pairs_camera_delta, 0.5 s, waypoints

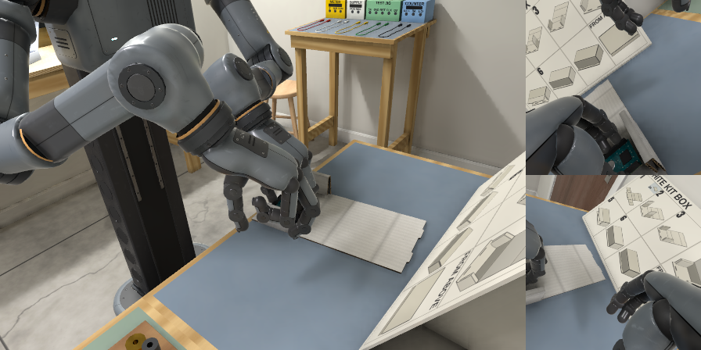R 7 58 481, 3 85 53, 100 1 -8, 49, tips 16 14 124, 26 79 125, 6 79 125, -13 40 67. L 38 43 662, 9 85 52, -82 -23 52, 32, tips 17 -21 123, 26 -71 125, 6 -69 125, -13 -42 57. Base. Camera 418, -8 -85 -52

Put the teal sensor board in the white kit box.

R: position x=-1 y=-1 z=+1 rotation rx=-0.2 ry=+0.2 rz=+0.3 grip=+1 thumb thumb_x=+0 thumb_y=+0 thumb_z=+0 index index_x=+0 index_y=+0 index_z=+0 middle middle_x=+0 middle_y=-1 middle_z=+0 ring ring_x=+0 ring_y=+0 ring_z=+0 | L: position x=-1 y=+14 z=+8 rotation rx=-0.3 ry=+0.1 rz=+0.3 grip=+6 thumb thumb_x=+0 thumb_y=+4 thumb_z=+0 index index_x=+0 index_y=-3 index_z=+0 middle middle_x=+0 middle_y=-4 middle_z=+0 ring ring_x=+0 ring_y=+0 ring_z=+0 | base forward=+0 left=+0 turn_left=+0.0
